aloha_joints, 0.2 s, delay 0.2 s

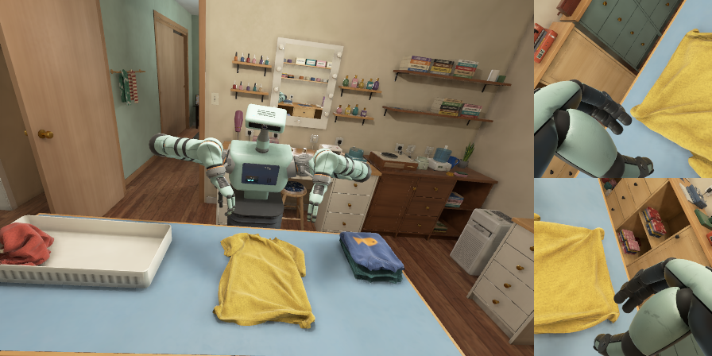R joints 116 72 -76 100 124 -79 42, 555 -149 1067, -5 -5 -100, 80 60 -7, 35, tips 13 16 104, 18 64 105, 4 63 105. L joints 104 67 -58 102 114 -99 72, 564 156 1065, -6 3 -100, -95 31 6, 38, tips 13 -14 105, 18 -64 105, 3 -64 105. Torso joints 160. Base. Camera 1271 -110 1514, -91 12 -41, 8 99 11
[1.808, 1.176, -1.013, 1.784, 1.995, -1.727, 1.261, 0.47, 0.013, -0.014, 0.105, 0.018, -0.064, 0.105, 0.003, -0.064, 0.105, 2.019, 1.261, -1.329, 1.753, 2.163, -1.387, 0.735, 0.44, 0.013, 0.016, 0.104, 0.018, 0.064, 0.105, 0.004, 0.063, 0.105, 0.160, 0.000, 0.000, 0.000]

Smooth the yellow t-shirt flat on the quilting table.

[1.686, 1.092, -0.978, 1.670, 1.754, -1.557, 1.096, 0.43, 0.013, -0.016, 0.105, 0.018, -0.064, 0.105, 0.003, -0.064, 0.105, 1.892, 1.184, -1.307, 1.591, 2.111, -1.212, 0.371, 0.35, 0.013, 0.020, 0.104, 0.018, 0.061, 0.105, 0.003, 0.062, 0.105, 0.156, 0.000, 0.000, 0.000]
